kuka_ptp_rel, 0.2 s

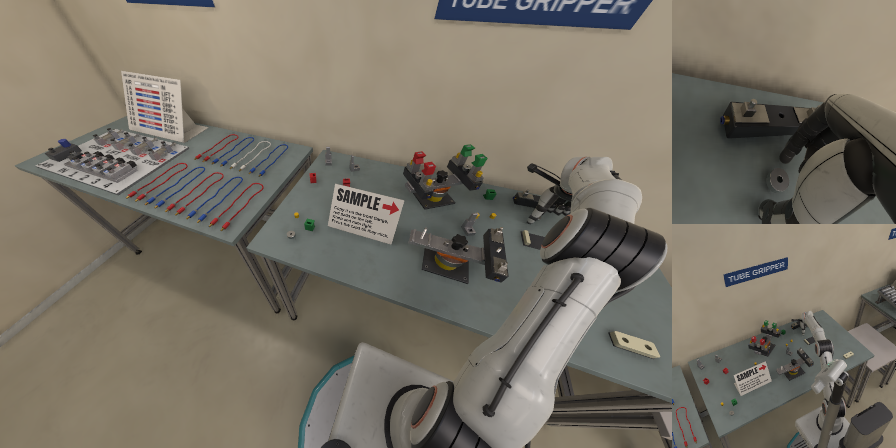R joints 21 50 57 -26 44 12, 838 -305 23, 0 0 -100, 81 -58 0, 34, tips 22 27 177, 22 103 178, 9 61 105, -14 57 93, -30 55 84. Torso joints 400. Base. Camera 15 184 643, 61 25 -76, 38 -93 0

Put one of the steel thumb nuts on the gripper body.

PTP_REL {A1 0.06, A2 0.11, A3 -0.18, A4 0.06, A5 0.06, A6 -0.13}
GRIP(31.3)
SET_thumb({thumb_x -0.5, thumb_y 1.7, thumb_z -0.1})
SET_index({index_x 0.1, index_y -0.9, index_z 0.0})
SET_ring({ring_x 0.0, ring_y 0.1, ring_z 1.1})
